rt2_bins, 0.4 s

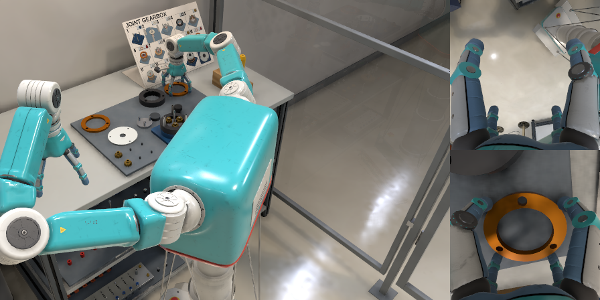R 436 -673 877, 0 0 -100, -1 -100 0, 109, tips 0 -61 123, 61 0 123, 0 62 123, -61 0 123. L 322 269 1205, 0 0 -100, 0 -100 0, 126, tips 0 73 123, 73 0 123, 0 -73 123, -73 0 123. Base. Camera -266 888 1947, 21 -74 -64, -94 -33 6

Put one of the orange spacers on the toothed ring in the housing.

0 128 128 128 128 128 128 69 128 135 130 114 128 130 128 114 130 142 128 130 128 128 128 128 128 128 0 128 128 128 128 128 128 128 128 128 128 128 128 128 128 128
